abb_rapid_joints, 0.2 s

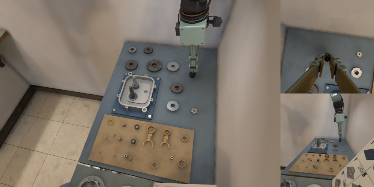R joints 35 49 86 -10 40 63, 757 -557 116, 0 -14 -99, -100 0 0, 17. Torso joints 155. Camera 213 -511 733, 50 20 -84, 23 -97 -10
MoveAbsJ [35.0,49.3,85.8,-10.2,40.3,62.7], vmax, fine, tool0;
g_MoveTo 17.4;
Set_torso [155.0];

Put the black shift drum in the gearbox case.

MoveAbsJ [34.1,46.2,90.0,-10.4,39.8,63.8], vmax, fine, tool0;
g_MoveTo 8.4;
